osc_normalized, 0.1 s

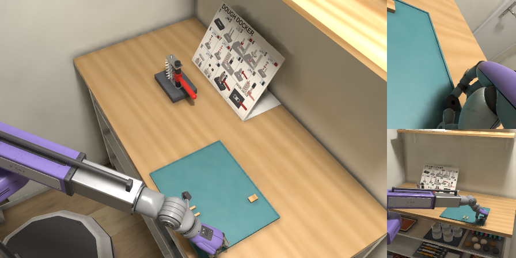R 398 -655 16, -1 -1 -100, 50 -86 0, 4, tips 18 30 104, 18 64 105, 7 32 72, -8 30 66, -17 31 59. Base. Camera 27 -942 1172, 45 44 -78, 70 -71 0

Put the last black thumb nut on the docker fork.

[0.001, -0.002, 0.019, 0.000, 0.000, 0.000, 1.00, 0.000, 0.000, 0.000, 0.000, 0.000, 0.000, 0.000, 0.000, 0.000, 0.000, 0.000, 0.000, 0.000, 0.000, 0.000, 0.000, 0.000, 0.000]
